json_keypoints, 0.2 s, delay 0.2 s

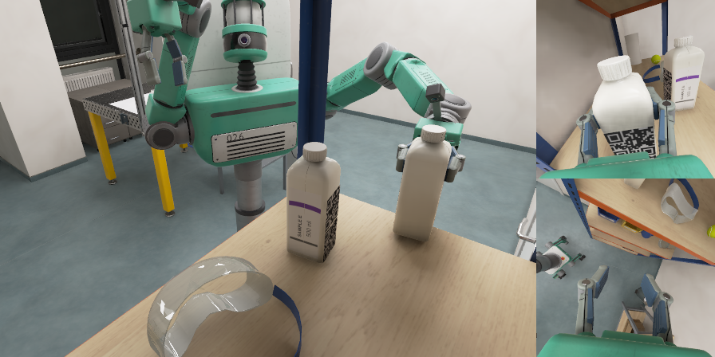R 485 -295 1605, 39 -1 -92, 58 -78 25, 52. L 788 32 1501, 62 -78 -5, -78 -62 0, 56. Base. Camera 1156 -370 1765, -81 32 -49, 38 93 -2
{"right": {"points": [438.7, -293.9, 1716.0, 464.3, -266.8, 1596.4, 505.8, -322.7, 1614.3]}, "left": {"points": [713.9, 126.2, 1507.0, 758.5, 8.7, 1500.8, 818.3, 56.1, 1500.7]}, "base": [0.0, 0.0, 0.000]}

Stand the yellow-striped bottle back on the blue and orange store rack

{"right": {"points": [438.7, -294.1, 1716.0, 464.4, -267.0, 1596.4, 505.9, -322.8, 1614.2]}, "left": {"points": [714.2, 125.3, 1502.7, 762.4, 10.6, 1496.4, 814.8, 52.1, 1496.3]}}
